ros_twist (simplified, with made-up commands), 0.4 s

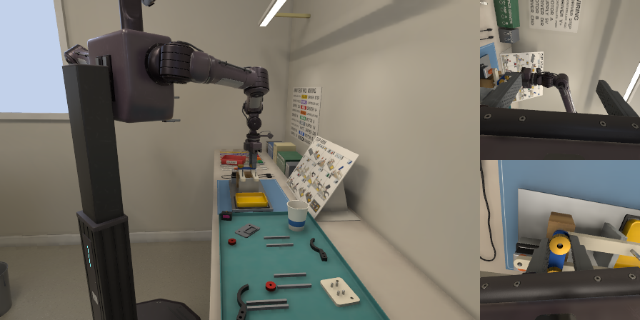R 570 -114 987, 0 0 -100, -47 -88 0, 30. L 429 305 1241, 71 -71 0, 0 0 100, 110. Base. Camera -413 -919 1349, 72 65 -26, 67 -74 2

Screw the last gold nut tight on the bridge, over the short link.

right_twist: {linear: {x: 0.001, y: -0.002, z: -0.001}, angular: {x: 0.00, y: 0.00, z: -1.12}}
right_gripper: {position: 0.023}
left_twist: {linear: {x: 0.000, y: 0.000, z: 0.000}, angular: {x: 0.00, y: 0.00, z: 0.00}}
left_gripper: {position: 0.110}
cmd_vel: {linear: {x: 0.000, y: 0.000}, angular: {z: 0.000}}
